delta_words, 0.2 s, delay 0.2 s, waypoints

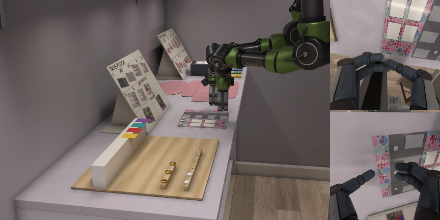R 207 532 1782, -4 98 -21, -19 -21 -96, 40, tips 0 -29 130, 12 28 130, -12 28 131. L 216 489 1570, 0 100 -2, 15 2 99, 2, tips 0 10 129, 12 -12 131, -12 -5 129. Base. Camera 562, -1 29 96, 100 3 0

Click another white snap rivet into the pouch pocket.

R right 0 close 1t500500500i500500500m500500500 L right 22 down 18 away 62 tipaway 1 ccw 1 close 2t500497499i500505497m500500500 B500500500
